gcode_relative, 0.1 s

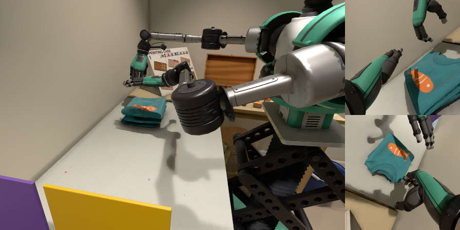R 657 -280 146, 13 -31 -94, 1 95 -31, 63, tips 14 8 124, 21 86 126, 4 86 125, -12 86 122, -28 90 109. L 566 -83 133, 39 -5 -92, -91 9 -39, 30, tips 55 -104 75, 27 -144 96, 5 -153 102, -18 -145 97, -40 -123 85. Base. Camera 303 613 438, 17 -87 -47, -98 -22 5

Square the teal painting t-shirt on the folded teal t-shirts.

T1 G91 G1 X-4.1 Y0.2 Z3.6 A0.1 B0.3 C-1.3 S91.8
T1 M100 (thumb) 0.9 -4.2 0.1
T1 M100 (index) 0.0 2.7 0.1
T1 M100 (middle) 0.0 5.3 0.1
T1 M100 (ring) 0.0 5.1 0.0
T1 M100 (little) 0.7 1.2 -0.7
T2 G91 G1 X-4.7 Y2.4 Z3.2
